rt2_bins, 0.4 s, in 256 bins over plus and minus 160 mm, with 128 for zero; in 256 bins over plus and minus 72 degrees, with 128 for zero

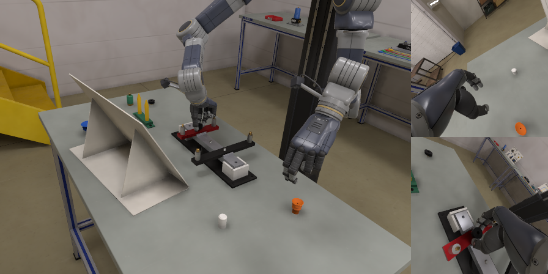R 380 -81 82, 0 -1 -100, -83 -56 0, 25, tips 14 24 124, 24 64 126, 7 64 126, -10 40 66, -22 39 60. L 421 398 195, 0 0 -100, -97 -24 0, 44, tips 15 -17 124, 23 -76 126, 6 -76 125, -10 -40 66, -21 -39 59. Base. Camera 962 792 635, -50 -71 -50, -83 55 5

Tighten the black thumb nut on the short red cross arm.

0 128 129 127 128 128 62 238 130 147 123 127 122 125 127 122 124 128 128 126 129 128 125 128 128 128 128 128 128 137 128 128 128 128 128 128 128 128 128 128 128 128 128 128 128 128 128 128
